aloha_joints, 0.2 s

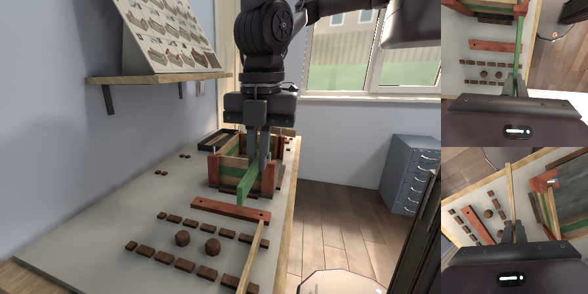R joints 91 20 -121 96 -59 -2 -3, 438 -77 118, 0 0 -100, 22 98 0, 7. L joints 91 85 -112 118 -71 -10 36, 346 375 170, 0 0 -100, -100 -8 0, 7. Torso joints 941. Camera 251 702 323, 43 -83 -34, -89 -45 -3
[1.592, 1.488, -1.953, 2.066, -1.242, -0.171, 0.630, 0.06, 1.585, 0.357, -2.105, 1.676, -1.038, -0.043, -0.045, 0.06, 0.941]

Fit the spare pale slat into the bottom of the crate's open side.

[1.596, 1.490, -1.950, 2.069, -1.249, -0.169, 0.632, 0.00, 1.642, 0.381, -2.054, 1.756, -1.105, -0.020, 0.084, 0.00, 0.939]
